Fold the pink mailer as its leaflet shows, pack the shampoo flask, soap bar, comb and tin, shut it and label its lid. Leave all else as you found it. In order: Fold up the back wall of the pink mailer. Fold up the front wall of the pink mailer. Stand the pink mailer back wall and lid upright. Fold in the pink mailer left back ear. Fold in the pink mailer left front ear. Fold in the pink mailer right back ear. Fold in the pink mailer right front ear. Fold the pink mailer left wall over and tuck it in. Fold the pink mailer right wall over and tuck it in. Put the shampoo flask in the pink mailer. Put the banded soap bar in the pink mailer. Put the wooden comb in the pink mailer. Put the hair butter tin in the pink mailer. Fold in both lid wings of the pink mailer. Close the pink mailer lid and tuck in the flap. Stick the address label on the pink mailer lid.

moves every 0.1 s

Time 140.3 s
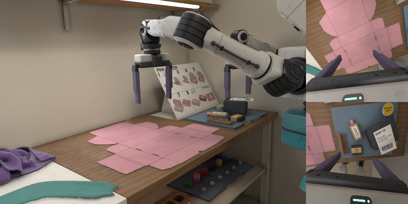C511 R595561569500600500585500552128e661526585 L496551509501600499585500553128e523491440

L500500500500500500497
R501500501500498500500 L504501501500502500500
R503500503500495500500e504496502 L509502504500505500490
R505500506500491500500e510491504 L515502507500510500500
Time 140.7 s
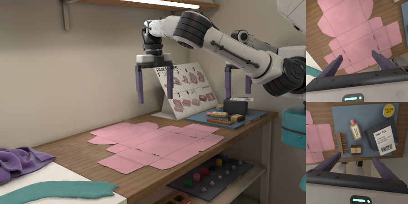C511 R595561569500600500583500556128e662525586 L498552510501600499587500550118e523491440

R507500508500487500500e513488505 L522503509500514500493
R508500509500485500500e514488505 L525504510500515500500
R508499509500484500500e514488504 L525504511500515500493
R508500508500484500500e515489504 L525505511500515500500
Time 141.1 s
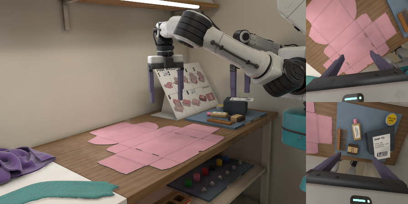C511 R599561573500600501569499573128e667520588 L508553514500600499596501529104e523490441

R508500509500485500500e513488503 L525504511500515499494
R508499509500485500500e513487502 L525503511500516499500
R508500509500484500500e513489502 L525504511500516499493
R507499509500484500500e512488502 L525504511501515500500
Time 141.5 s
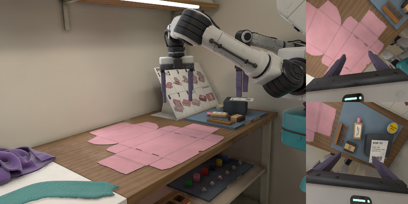C511 R603561578500600501546500589128e673515589 L521555519500600498600500502091e524489444

R508500509500485500500e512488501 L525504511501515500493
R509500509500485500500 L525504510500516499500
R510499511500485500500 L527503511500516500493
R512499513500485501500 L529502512500515500500
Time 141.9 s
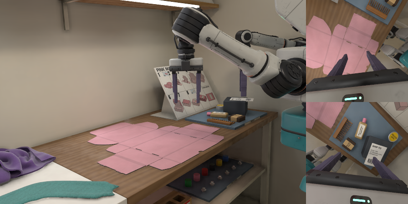C511 R604561580501600501523499597128e677512589 L530558523500600499598500478077e525486448

R516500515499486501500e514497502 L531502514500515500493
R519500517499487501500 L533501515500516501500
R506499502500501501500 L498494498499495501500 B500500500
R506499503 L485494493499487501500
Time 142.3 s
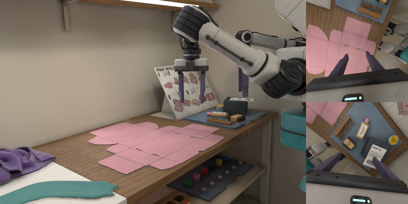C511 R604561580501600501517498599128e677512589 L534558525500600498595500470070e525485452

hold
hold
hold
R502501500500500501500
R499501498
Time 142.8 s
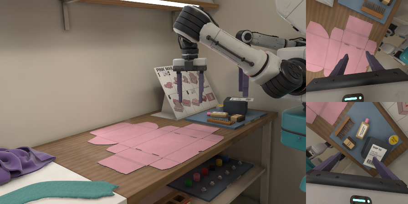C511 R604561579501600502517498598128e677512589 L533558524500600499597500474070e525485451

R498501497
R497501498
L500501501
hold
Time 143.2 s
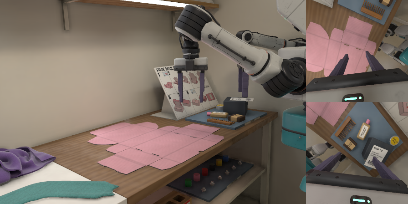C511 R603561579500600502517498598128e675512589 L534557525499600498597500474070e525485451

hold
hold
B497500500
B488500500
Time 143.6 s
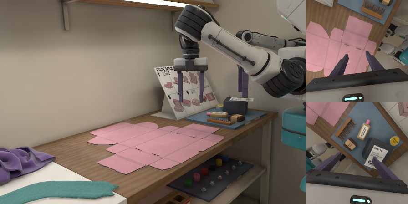C511 R603561578500600502517498598128e675512589 L534557524499600498597500474070e525485450

B474500500
B460500500
B450500500
B443500500
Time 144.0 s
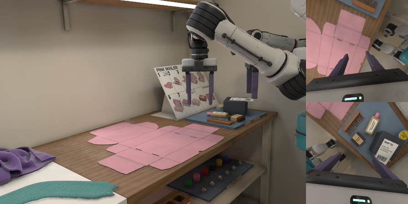C511 R612561564500600501517499598128e683512575 L542557510499600498597500474070e534485437

B441500500
B443500500
B449500499
B459500499
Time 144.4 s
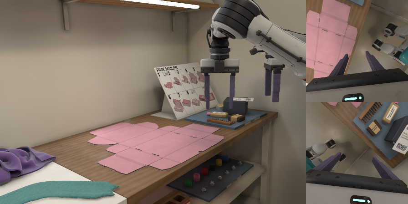C511 R625561543500600502517498598128e697512553 L556557489499600498597500474070e547485415

B471500500
B485500500
B496500502
B501500508
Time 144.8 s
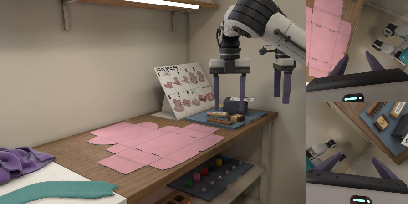C511 R629561536500600502517498598128e701512546 L560557481499600498597501475070e551485408

B501500517
B500500525
B500500533
R499500500 B499500541
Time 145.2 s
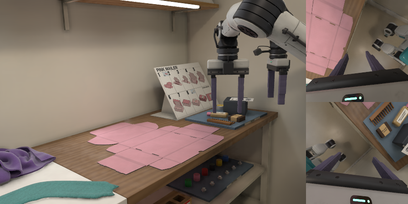C511 R622561533500600502510498599128e692512548 L556557473499600498598500482070e553485399

L499500499 B499500549
B500500555
R500500499 B500500561
B500500567
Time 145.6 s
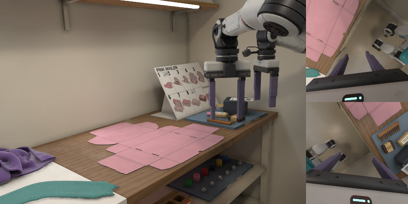C511 R605561522500600502493498600128e672512549 L550557453500600498600500498070e560486379

R500500499 B500500571
B500500574
B500500577
B500500580
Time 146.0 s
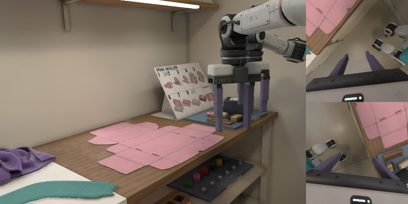C511 R586561504500600502471498596128e645512546 L549557424500600498598500521070e575486354

B500500580
B500500580
B500500579
B500500577
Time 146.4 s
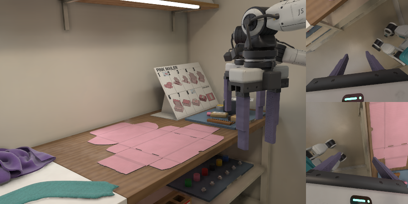C511 R571561479499600501448498585128e617512535 L554557393501600498589500545070e597486332

B500500574
B500500571
B500500566
B500500561
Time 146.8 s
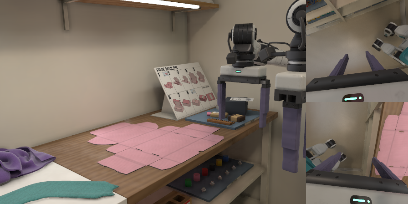C511 R562561455499600501430498572128e596512520 L565557367501600499577500563070e620486317

B500500555
B500500548
B500500541
B500500533
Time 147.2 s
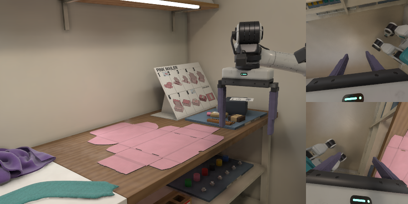C511 R560561438499600501420498560128e583512507 L576557352501600499567500574070e638486310

R500500501 L500500501 B500500524
B500500516
L499500501 B500500508
R500500501 B504500502
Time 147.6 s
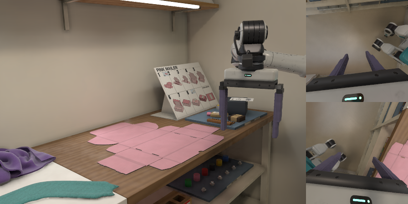C511 R560561432499600501417498556128e579512502 L581557347501600499563500578070e645485309

B515500499
B529500500
B541500500
B551500500
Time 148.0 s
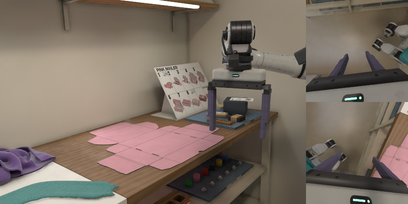C511 R551561431498600501417498556128e568512501 L572557346501600498563501578070e633485307

B557500500
B560500500
B560500500
B557500500
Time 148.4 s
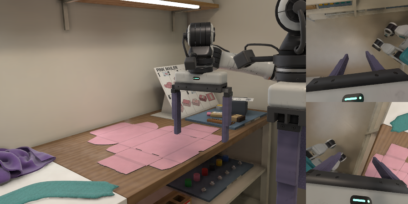C511 R522561427499600501417498556128e542512497 L543557342501600499563500578070e607485304

B550500500
B541500500
R501499500 B529500500
B516500500
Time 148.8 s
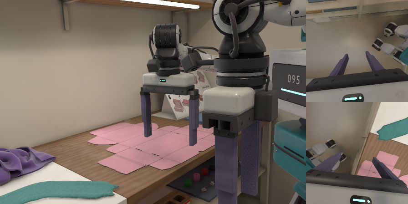C511 R503562425499600501417499556128e523512495 L524558339502600499563500578070e588485302

B504500498
B500500491
B503500481
B506500470
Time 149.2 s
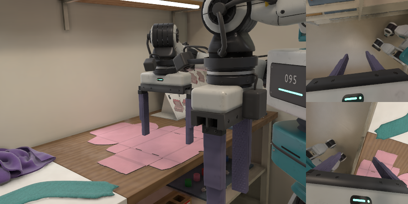C511 R502561428498600501419498558128e524512497 L521557342501600499565500576070e583485302

L498501501 B509500461
R500500501 B511500452
B512499444
R500501501 L499500501 B513499437
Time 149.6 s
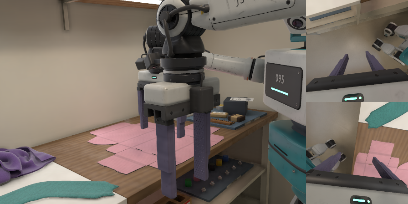C511 R500561442499600501426498568128e531512510 L508557354501600498574500568070e562485308

B514499431
R500500501 B514499427
B515499424
B516499423
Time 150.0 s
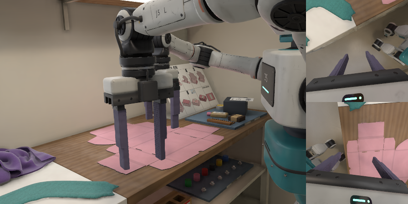C511 R501561470499600501445498584128e546512527 L487557383501600498588500547070e531485324

B516499423
B515499424
B514499427
B513499431
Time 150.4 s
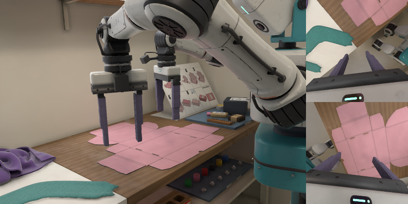C511 R508561496499600501466498594128e566512541 L474557415500600498597500525070e503485347

B513499437
L500500500 B512499443
B510500451
R500500499 B507500461
